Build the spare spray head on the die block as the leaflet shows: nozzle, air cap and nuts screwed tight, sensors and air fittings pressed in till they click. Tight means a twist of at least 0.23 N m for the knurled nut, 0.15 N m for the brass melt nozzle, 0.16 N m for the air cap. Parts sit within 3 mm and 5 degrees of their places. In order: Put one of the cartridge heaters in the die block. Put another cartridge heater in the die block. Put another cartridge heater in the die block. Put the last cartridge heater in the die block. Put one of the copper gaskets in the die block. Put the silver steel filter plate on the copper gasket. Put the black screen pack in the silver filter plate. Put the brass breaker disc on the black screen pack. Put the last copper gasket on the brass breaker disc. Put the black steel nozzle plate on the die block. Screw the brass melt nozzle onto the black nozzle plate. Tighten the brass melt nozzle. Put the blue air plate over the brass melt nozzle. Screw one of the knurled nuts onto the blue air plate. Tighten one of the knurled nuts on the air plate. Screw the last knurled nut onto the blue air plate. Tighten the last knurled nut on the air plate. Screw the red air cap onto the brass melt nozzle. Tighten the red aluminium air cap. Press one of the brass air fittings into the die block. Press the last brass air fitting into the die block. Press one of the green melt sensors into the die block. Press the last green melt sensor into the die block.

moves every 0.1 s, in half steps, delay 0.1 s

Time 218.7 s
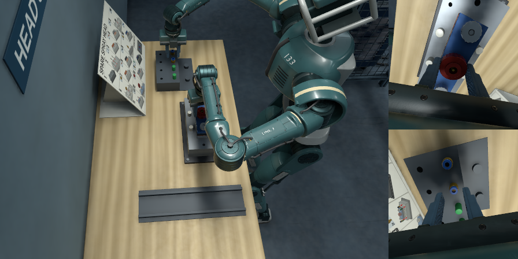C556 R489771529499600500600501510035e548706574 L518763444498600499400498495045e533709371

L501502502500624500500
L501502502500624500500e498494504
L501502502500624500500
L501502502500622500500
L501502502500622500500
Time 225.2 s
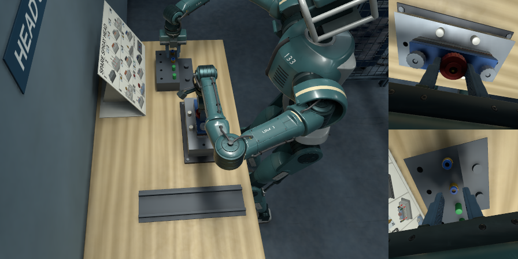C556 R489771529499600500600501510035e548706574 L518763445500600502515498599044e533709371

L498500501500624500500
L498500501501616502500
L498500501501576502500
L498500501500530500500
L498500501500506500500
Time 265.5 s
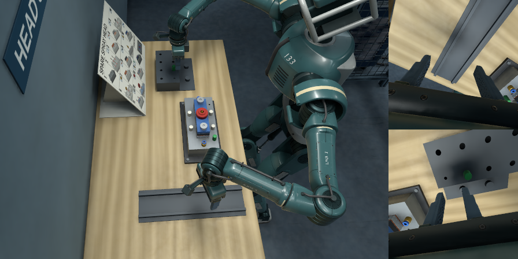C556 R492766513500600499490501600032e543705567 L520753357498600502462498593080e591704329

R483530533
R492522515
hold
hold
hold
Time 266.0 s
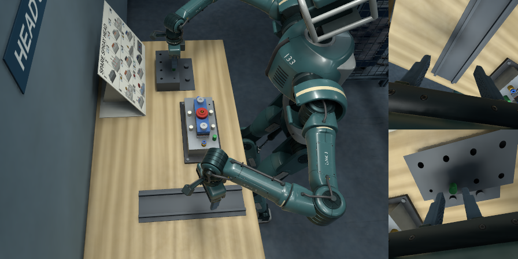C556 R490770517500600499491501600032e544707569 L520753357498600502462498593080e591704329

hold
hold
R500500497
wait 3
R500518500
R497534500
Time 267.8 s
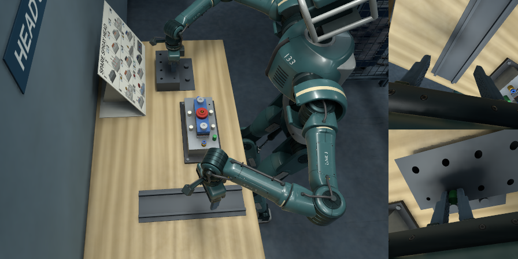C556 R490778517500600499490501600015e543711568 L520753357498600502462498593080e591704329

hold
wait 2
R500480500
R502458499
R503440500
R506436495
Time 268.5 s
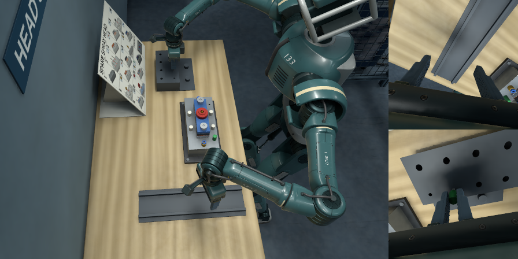C556 R490771517499600499490501600014e544708568 L520753357498600502462498593080e591704329

R519448479
R534464457
R555476429
R569478406
R577480394e472486458
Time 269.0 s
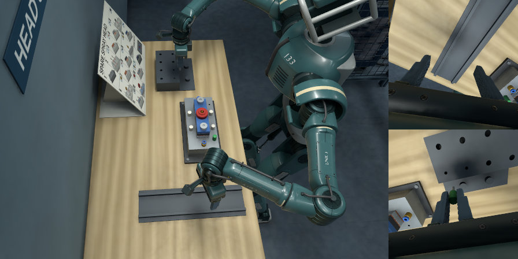C556 R500761503499600499490501600014e541704566 L520753357498600502462498593080e591704329

R579482392e467486447
R577486396e466488439
R574490399e466494434
R566498408e471496435
R559512422
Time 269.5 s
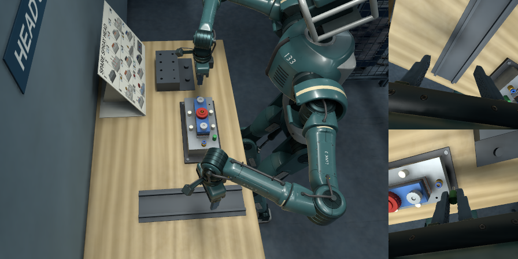C556 R520758477499600500490500600014e533701550 L520753357498600502462498593080e591704329

R545528442
R533538461
R517538480
R506528492
R502514499
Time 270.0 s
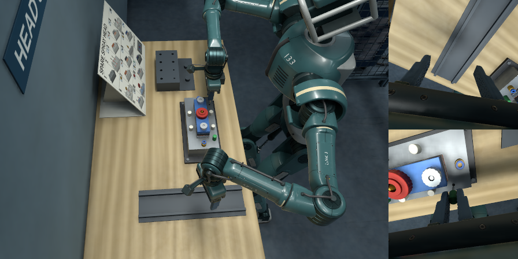C556 R527766467500600499490501600014e530705541 L520753357498600502462498593080e591704329

hold
R500500500
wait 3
R498502501
R498504501
R500508500
R501510502
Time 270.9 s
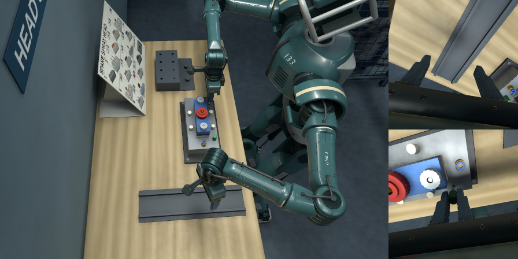C556 R527767467500600499490501600014e530706542 L520753357498600502462498593080e591704329

R500512500
R500512500
hold
R500504500
hold
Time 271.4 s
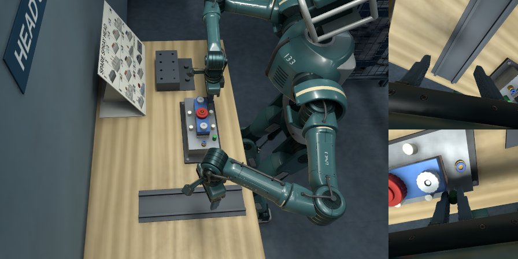C556 R527770467500600499490501600014e530707541 L520753357498600502462498593080e591704329

hold
R501512502
R501526502
R501532502
R500530500
R500520500
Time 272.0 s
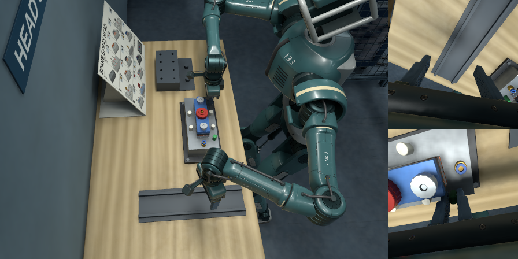C556 R527775468500600499490501600014e530710541 L520753357498600502462498593080e591704329

hold
R500506500502500499500
hold
hold
R500504500
R500500500
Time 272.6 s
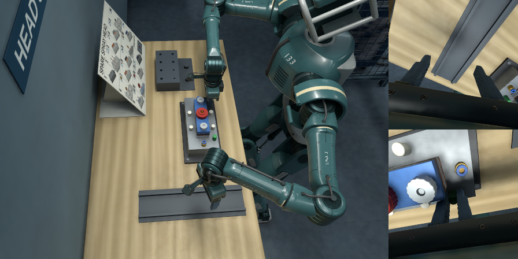C556 R527776468500600499490501600014e530710541 L520753357498600502462498593080e591704329

hold
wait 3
R500502500500500500515
R500502500500500500514
hold
hold
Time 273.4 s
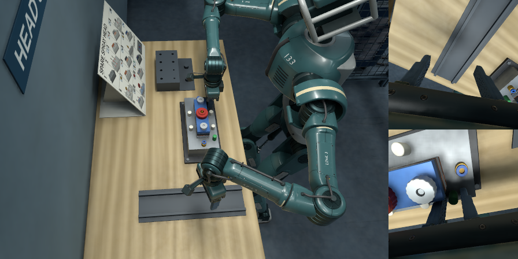C556 R527776468500600499491501600028e530710541 L520753357498600502462498593080e591704329

hold
hold
R501480502
R501456502
R500438500
R498434501
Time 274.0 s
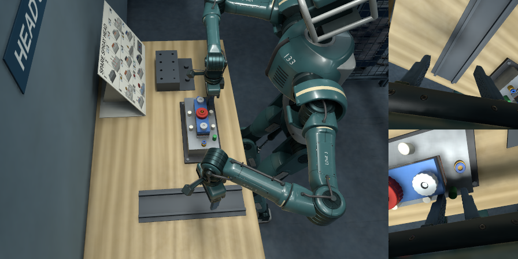C556 R527768468500600499490501600028e530706542 L520753357498600502462498593080e591704329

R493444514
R484456530500500500540
R471466555500500500540
R458472576500500500540
R450480589500500500540
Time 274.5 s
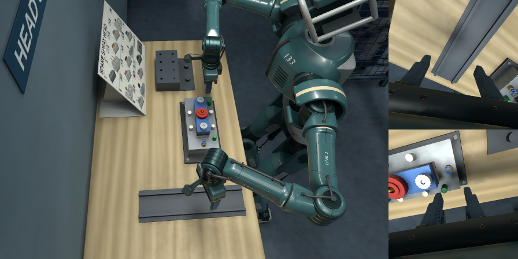C556 R522757478500600499490501600048e534701552 L520753357498600502462498593080e591704329

R448486590500500500532
R453492583
R459494572
R469494553
R479494534
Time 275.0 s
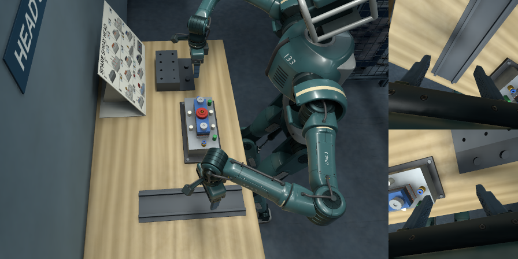C556 R511754498500600499490501600080e542701566 L520753357498600502462498593080e591704329

R490496516
hold
R500500500
hold
hold
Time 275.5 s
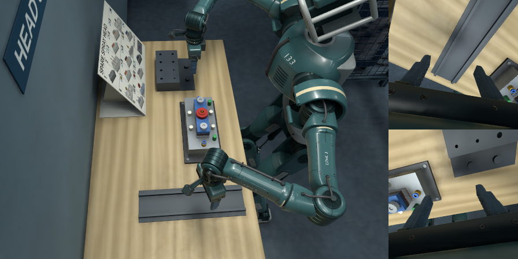C556 R509754500500600499490501600080e543701567 L520753357498600502462498593080e591704329

hold
hold
hold
hold
hold
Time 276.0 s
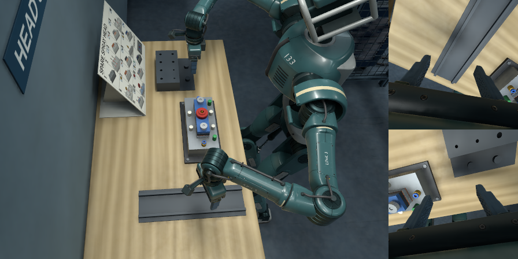C556 R509754500500600499490501600080e542701567 L520753357498600502462498593080e591704329

done
